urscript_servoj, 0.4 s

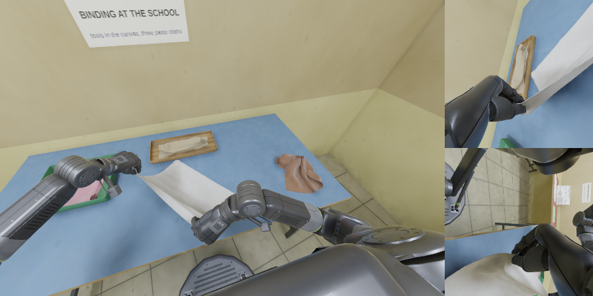R joints 15 34 -50 136 52 -71 -76, 243 -6 125, 52 31 -80, -63 77 -11, 0, tips 14 39 125, 21 53 126, 4 53 127, -12 47 121, -27 49 110. L joints 41 52 -49 105 52 -53 -12, 514 224 153, 29 14 -95, -64 77 -8, 0, tips 16 -44 125, 22 -55 127, 4 -49 126, -13 -47 122, -28 -49 109. Torso joints 380. Base. Camera 68 -21 672, 66 -19 -72, -27 -96 0
servoj([0.2656, 0.5998, -0.8702, 2.3734, 0.9084, -1.2353, -1.3314]) # right
rq_move(255) # right
set_thumb([0.014, 0.039, 0.125]) # right
set_index([0.021, 0.053, 0.126]) # right
set_middle([0.004, 0.053, 0.127]) # right
set_ring([-0.012, 0.047, 0.121]) # right
set_little([-0.027, 0.049, 0.110]) # right
servoj([0.7231, 0.8992, -0.8495, 1.8331, 0.9153, -0.9213, -0.2030]) # left
rq_move(255) # left
set_thumb([0.016, -0.044, 0.125]) # left
set_index([0.022, -0.055, 0.127]) # left
set_middle([0.004, -0.049, 0.126]) # left
set_ring([-0.013, -0.047, 0.122]) # left
set_little([-0.028, -0.049, 0.109]) # left
set_torso([0.380])
set_base([0.000, 0.000, 0.0000])

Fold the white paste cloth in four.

servoj([0.2569, 0.5876, -0.8857, 2.3698, 0.8875, -1.2368, -1.3222]) # right
set_thumb([0.017, 0.058, 0.119]) # right
set_index([0.021, 0.044, 0.122]) # right
set_middle([0.005, 0.044, 0.123]) # right
set_ring([-0.012, 0.047, 0.122]) # right
servoj([0.7078, 0.9132, -0.8483, 1.8381, 0.9174, -0.9070, -0.2067]) # left
set_thumb([0.016, -0.063, 0.118]) # left
set_index([0.020, -0.043, 0.123]) # left
set_middle([0.004, -0.043, 0.123]) # left
set_base([0.000, 0.000, 0.0002])
